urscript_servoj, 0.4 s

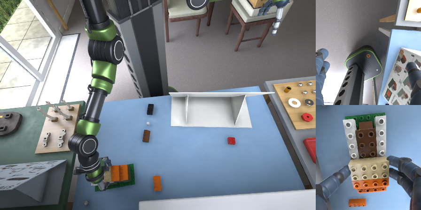R joints 53 2 72 24 -40 142, 364 -545 103, -1 1 -100, -88 48 2, 57, tips 0 -36 144, 12 38 146, -12 38 146. L joints 54 -7 120 42 -107 105, 328 441 329, 0 0 -100, 82 -58 0, 126, tips 0 75 145, 12 -74 147, -12 -74 147. Torso joints 831. Base. Camera 634 -374 863, -46 24 -86, 60 79 -10
servoj([0.9174, 0.0312, 1.2571, 0.4183, -0.6931, 2.4796]) # right
rq_move(140) # right
set_thumb([0.000, -0.036, 0.144]) # right
set_index([0.012, 0.038, 0.146]) # right
set_middle([-0.012, 0.038, 0.146]) # right
servoj([0.9449, -0.1219, 2.0865, 0.7371, -1.8621, 1.8407]) # left
rq_move(0) # left
set_thumb([0.000, 0.075, 0.145]) # left
set_index([0.012, -0.074, 0.147]) # left
set_middle([-0.012, -0.074, 0.147]) # left
set_torso([0.831])
set_base([0.000, 0.000, 0.0000])

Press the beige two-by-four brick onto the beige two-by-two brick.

servoj([0.9184, 0.0308, 1.2536, 0.4213, -0.6888, 2.4759]) # right
rq_move(126) # right
set_thumb([0.000, -0.040, 0.145]) # right
set_index([0.012, 0.042, 0.147]) # right
set_middle([-0.012, 0.042, 0.147]) # right
servoj([0.9445, -0.1223, 2.0859, 0.7367, -1.8610, 1.8403]) # left
